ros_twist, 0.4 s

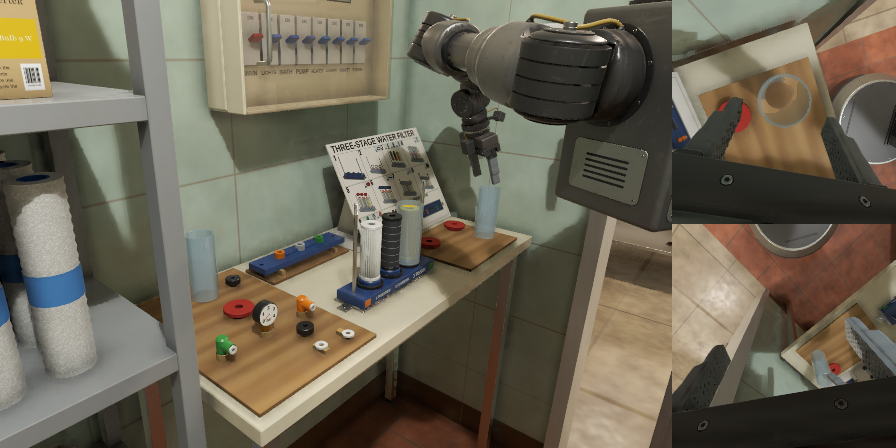R 291 -127 422, 0 0 -100, 0 100 0, 110. L 611 -48 174, -1 -34 -94, -100 2 0, 76. Base. Camera -445 726 481, 89 -30 -34, -31 -95 1

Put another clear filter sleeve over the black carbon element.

right_twist: {linear: {x: 0.000, y: 0.000, z: 0.000}, angular: {x: 0.00, y: 0.00, z: 0.00}}
right_gripper: {position: 0.110}
left_twist: {linear: {x: 0.000, y: -0.008, z: -0.025}, angular: {x: 0.00, y: 0.00, z: 0.00}}
left_gripper: {position: 0.076}
cmd_vel: {linear: {x: 0.000, y: 0.000}, angular: {z: 0.000}}
